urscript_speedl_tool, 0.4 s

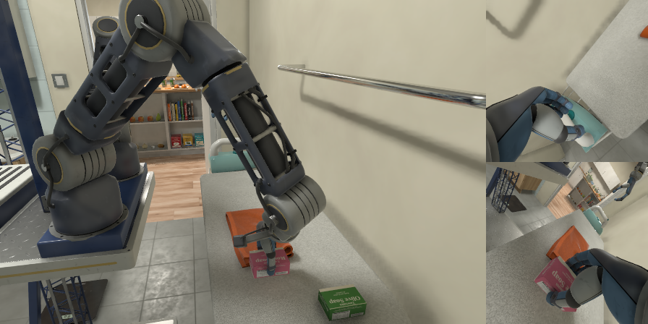R 45 405 484, 0 100 0, -18 0 98, 46, tips 12 8 104, 18 66 105, 3 67 106, -11 67 103. L -92 232 1098, -26 97 -5, -95 -26 -17, 33, tips 12 -16 104, 18 -62 106, 3 -63 105, -10 -63 102. Camera 1355, 0 36 93, 100 1 0

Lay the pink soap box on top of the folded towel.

speedl(in_tool([-0.018, 0.206, -0.007, 0.00, 0.00, -0.05]), a=5) # right
rq_move(157) # right
set_thumb([0.000, 0.000, 0.000]) # right
set_index([0.000, 0.000, 0.000]) # right
set_middle([0.000, 0.000, 0.000]) # right
set_ring([0.000, 0.000, 0.000]) # right
speedl(in_tool([0.000, 0.000, 0.000, 0.00, 0.00, 0.00]), a=5) # left
rq_move(149) # left
set_thumb([0.000, 0.000, 0.000]) # left
set_index([0.000, 0.000, 0.000]) # left
set_middle([0.000, 0.000, 0.000]) # left
set_ring([0.000, 0.000, 0.000]) # left
